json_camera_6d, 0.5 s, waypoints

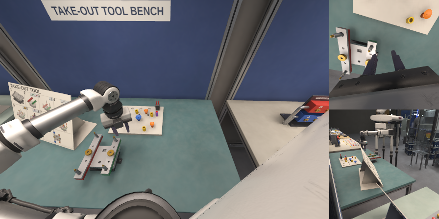R -198 102 579, 0 72 70, 91 -29 31, 40. Base. Camera 628, 0 -72 -70
{"arm": {"position": [-0.198, 0.102, 0.579], "rotation": [-0.425, -0.631, 0.650, 0.905, -0.294, 0.307], "gripper": 0.040}, "base": [0.000, 0.000, 0.000]}

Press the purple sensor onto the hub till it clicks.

{"arm": {"position": [-0.097, 0.018, 0.716], "rotation": [-0.742, -0.470, 0.478, 0.671, -0.518, 0.531], "gripper": 0.040}, "base": [0.000, 0.000, 0.000]}
